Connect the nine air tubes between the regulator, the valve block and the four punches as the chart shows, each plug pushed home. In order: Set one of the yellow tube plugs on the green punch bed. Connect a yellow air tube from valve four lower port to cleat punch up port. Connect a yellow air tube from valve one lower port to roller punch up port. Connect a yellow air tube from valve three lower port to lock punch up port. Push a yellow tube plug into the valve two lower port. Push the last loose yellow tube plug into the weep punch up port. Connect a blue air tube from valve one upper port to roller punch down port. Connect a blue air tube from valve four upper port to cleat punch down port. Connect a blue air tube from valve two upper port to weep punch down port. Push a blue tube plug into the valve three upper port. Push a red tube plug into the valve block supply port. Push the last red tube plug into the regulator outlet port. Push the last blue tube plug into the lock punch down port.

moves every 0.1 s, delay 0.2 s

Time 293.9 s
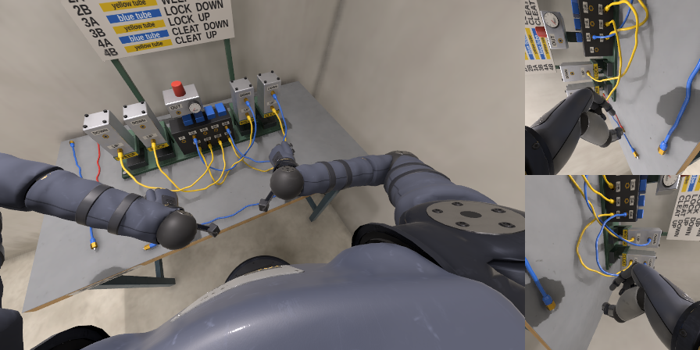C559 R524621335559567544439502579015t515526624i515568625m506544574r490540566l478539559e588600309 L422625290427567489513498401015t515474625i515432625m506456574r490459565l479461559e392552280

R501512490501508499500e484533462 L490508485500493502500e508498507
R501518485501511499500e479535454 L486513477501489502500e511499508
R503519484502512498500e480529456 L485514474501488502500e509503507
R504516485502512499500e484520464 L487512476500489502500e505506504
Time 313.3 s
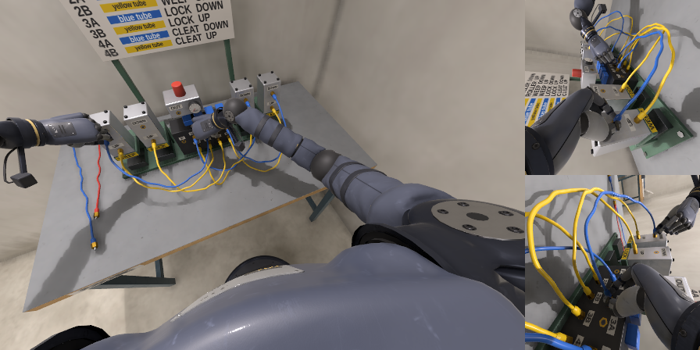C558 R445627370474578557409500459000t519538623i516558625m506545563r490543556l478542550e546603317 L378602340476580555409500459000t518461623i516441625m507455563r489457556l478458551e364543230

Rt500497500i499503500 Lt501503500i501497500
Rt500495500i500504500m500500501 Lt500504500i500497500
Rt498494500i499505500m500500504r500498503l500499501 Lt500503500i500497500
Rt498495501i500505500m500497506r500498506l500499504
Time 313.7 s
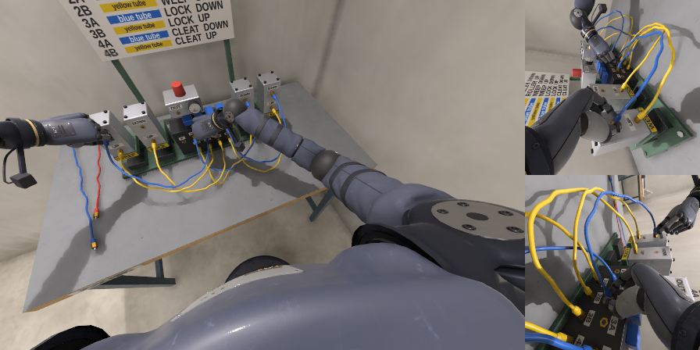C559 R445627369474578557409500459003t518535623i516561625m506545562r490543556l478542550e546603317 L378602340475580555409500459003t518464623i517438625m507455563r489457556l478458551e364543229

Rt498497501i500502501m500499506r500499504l501497507
Ri500499500m500498505r500500502l501499504 L501500499t499503500i499500500m500501503r500501502l500501501
Rt499499500m500499504r500500502l500500502 Lt498504501m500501507r501503503l501503503
Rm500499503l500500502 Lt498504501m499502507r500502506l500501504
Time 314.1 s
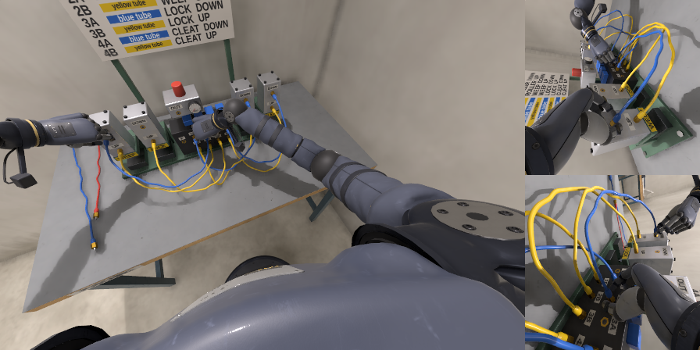C559 R445627369474578557409500459012t516529624i515567625m507543568r490541561l478540554e546603317 L378602340475580555409500459007t518467623i517435625m507455563r489457556l478458551e364543229

Rm500500502r500500502 Lt498503501m499500506r500501504l500501503
Rt499500500m500501502r500500502 Li499500500m499500505l500499504
Rr500500502l500500501 Lt499502500i499498500m500500502r500500502l501501504
R502496497r500500502l500500501 L501498499t499503500m500500502l501501504
